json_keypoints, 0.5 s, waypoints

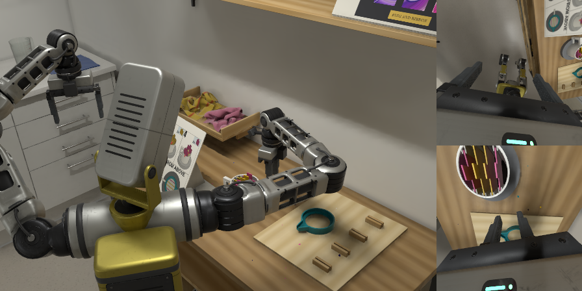R 409 -437 148, 0 0 -100, 74 -68 0, 33. L 383 127 461, 0 0 -100, 0 -100 0, 110. Base. Camera -844 -74 1026, 85 -13 -50, -18 -98 -6
{"right": {"points": [408.2, -436.6, 268.4, 389.3, -419.1, 148.3, 428.1, -454.7, 148.5]}, "left": {"points": [383.0, 126.9, 581.4, 383.2, 61.9, 461.4, 382.9, 191.9, 461.4]}, "base": [0.0, 0.0, 0.000]}

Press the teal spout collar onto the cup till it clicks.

{"right": {"points": [328.5, -519.3, 227.0, 288.0, -497.9, 107.0, 368.4, -541.2, 106.9]}, "left": {"points": [382.9, 127.1, 581.6, 383.1, 62.1, 461.6, 382.8, 192.1, 461.6]}}
